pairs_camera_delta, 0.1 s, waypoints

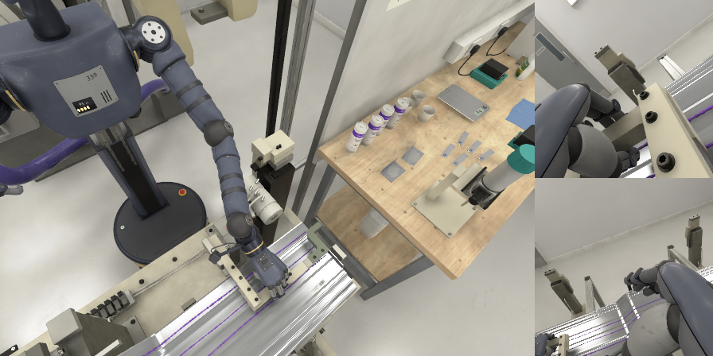R -423 68 463, 75 32 59, 10 82 -57, 96, tips 15 -12 123, 21 106 124, 4 106 125, -13 107 122, -28 104 102. L 16 326 833, 21 77 61, -59 -39 70, 10, tips 15 -32 124, 24 -59 126, 6 -54 126, -10 -40 65, -22 -39 60. Camera 1271, 7 -53 -84

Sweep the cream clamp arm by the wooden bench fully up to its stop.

R: position x=+0 y=+0 z=+0 | L: position x=+0 y=+2 z=+4 rotation rx=-0.1 ry=+0.0 rz=+0.0 grip=-10 thumb thumb_x=+2 thumb_y=-19 thumb_z=-6 index index_x=-2 index_y=+11 index_z=-3 middle middle_x=-1 middle_y=+5 middle_z=-4 ring ring_x=+0 ring_y=+0 ring_z=-1 little little_x=+0 little_y=+0 little_z=-1
